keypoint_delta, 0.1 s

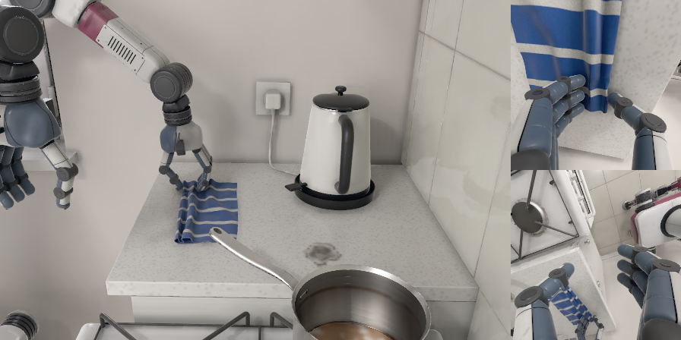R -320 333 641, 0 100 0, -96 0 29, 60, tips 0 -40 145, 23 38 147, 0 38 147, -23 38 147. L -149 486 999, 10 99 1, -99 10 -4, 31, tips 0 25 145, 23 -23 147, 0 -24 147, -23 -23 147. Camera 1416, 0 41 91, 100 0 0

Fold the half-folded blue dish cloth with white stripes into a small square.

R500500500505500499496500502t500501500i500500500m500500500r500499500 L499502500508499500492501500t500496500i500506500m500505500r500506500
